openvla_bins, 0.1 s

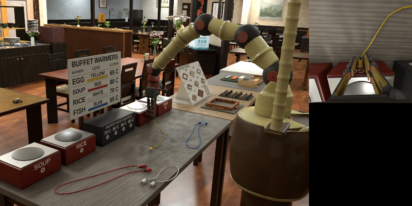R -13 72 1937, -4 96 28, -49 23 -84, 27. Base. Camera 674, 4 -96 -28

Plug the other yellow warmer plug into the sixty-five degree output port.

130 124 126 128 128 128 52 128 128 128
